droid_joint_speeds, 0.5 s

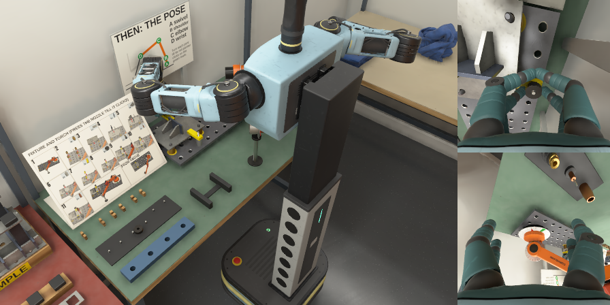R joints 97 144 -110 135 97 -62 -140, 251 -419 1041, 41 29 -87, -58 81 0, 112, tips 19 -66 131, 19 66 131, -19 66 131, -19 -66 131. L joints 77 26 -95 70 83 -76 -125, 547 137 957, -1 0 -100, 99 16 -1, 0, tips 19 8 126, 19 -3 124, -19 -19 131, -19 19 131. Torso joints 824. Base. Camera -520 880 1987, 48 -52 -70, -74 -68 -1

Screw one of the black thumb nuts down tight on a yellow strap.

[0.00, 0.00, 0.01, 0.00, 0.00, 0.00, 0.00, 0.00, 0.000, 0.000, 0.000, 0.000, 0.000, 0.000, 0.000, 0.000, 0.000, 0.000, 0.000, 0.000, 0.03, -0.01, -0.04, -0.02, 0.04, 0.03, -0.26, 1.00, 0.000, 0.000, 0.000, 0.000, 0.000, 0.000, 0.000, 0.000, 0.000, 0.000, 0.000, 0.000, -0.001, 0.000, 0.000, 0.000]
